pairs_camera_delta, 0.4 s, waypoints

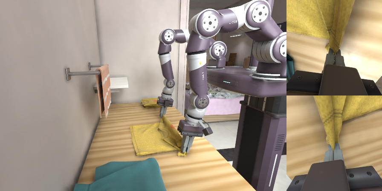R 126 133 1025, -17 95 25, -97 -13 -19, 5. L 182 230 665, -18 95 25, 97 14 19, 6. Base. Camera 1212, -3 -96 -26

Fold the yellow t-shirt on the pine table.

R: position x=+3 y=-1 z=+3 rotation rx=+0.1 ry=+0.1 rz=-0.1 grip=+42 | L: position x=+4 y=+1 z=-1 rotation rx=+0.0 ry=+0.0 rz=+0.0 grip=+39 | base forward=+0 left=+0 turn_left=+0.0
